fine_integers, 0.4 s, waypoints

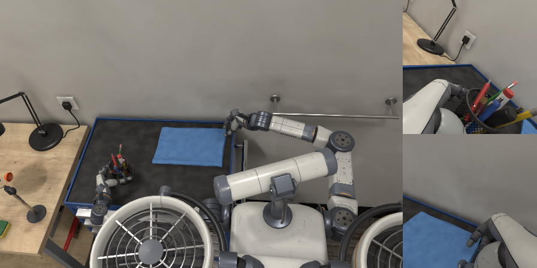R 477 177 152, -15 56 -81, 98 17 -6, 12, tips 16 28 124, 15 67 126, 6 43 75, -10 40 66, -21 39 59. L 310 609 63, 80 -46 -38, -50 -87 -1, 96, tips 15 12 123, 21 -105 125, 4 -106 125, -13 -106 121, -28 -104 103. Camera -349 87 1239, 59 14 -80, 11 -99 -9
47689,17660,15173,-16863,-19663,-4755,1246,1550,2778,12416,1491,6708,12563,625,4340,7455,-1001,3994,6635,-2094,3944,5948,31024,60885,6341,23122,-6250,15601,9600,1489,1216,12289,2089,-10457,12460,426,-10649,12524,-1264,-10650,12144,-2759,-10357,10265

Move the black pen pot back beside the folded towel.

47644,17674,15176,-16757,-19741,-4789,1245,1557,2700,12505,1470,6669,12558,614,4427,7415,-1015,4007,6567,-2064,3946,5964,31890,60376,6141,23110,-6240,15621,9600,1491,1244,12337,2100,-10630,12466,438,-10613,12506,-1249,-10727,12109,-2773,-10489,10225
